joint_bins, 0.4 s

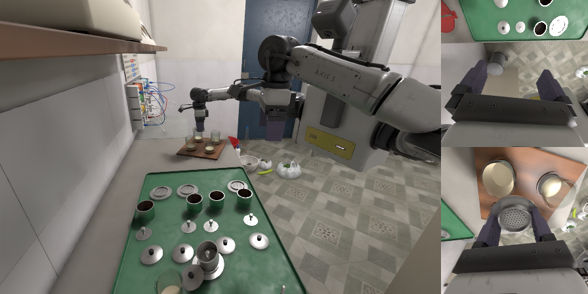R joints 77 88 -74 104 -89 93 -145, 403 -551 944, 0 1 -100, -33 -94 -1, 59. L joints 110 25 -80 96 111 -106 45, 475 71 1153, 0 0 -100, -52 -86 0, 94. Torso joints 242. Base. Camera 825 437 1329, -44 -79 -43, -88 48 2

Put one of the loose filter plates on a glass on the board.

121 142 130 95 129 123 81 137 128 128 128 128 128 128 128 255 128 128 128 128
